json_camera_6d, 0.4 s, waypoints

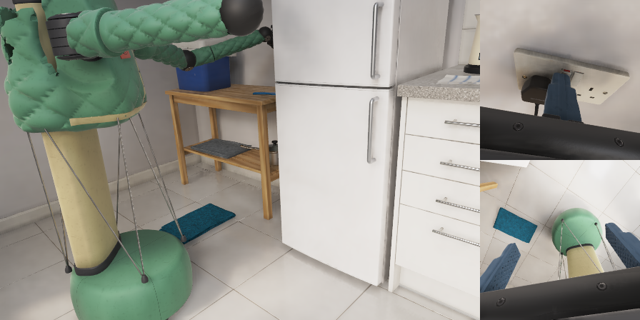R -40 -507 1348, 8 94 33, -3 33 -94, 110. L 292 -720 2299, 69 14 71, 68 20 -70, 0. Camera 1128, -8 -94 -33
{"right": {"position": [-0.040, -0.507, 1.348], "rotation": [0.997, -0.063, -0.055, -0.031, 0.335, -0.942], "gripper": 0.110}, "left": {"position": [0.292, -0.720, 2.299], "rotation": [0.239, -0.970, -0.038, 0.682, 0.195, -0.704], "gripper": 0.000}}

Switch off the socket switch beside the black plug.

{"right": {"position": [-0.039, -0.506, 1.350], "rotation": [0.997, -0.061, -0.054, -0.030, 0.334, -0.942], "gripper": 0.110}, "left": {"position": [0.292, -0.720, 2.298], "rotation": [0.239, -0.970, -0.038, 0.683, 0.196, -0.704], "gripper": 0.000}}
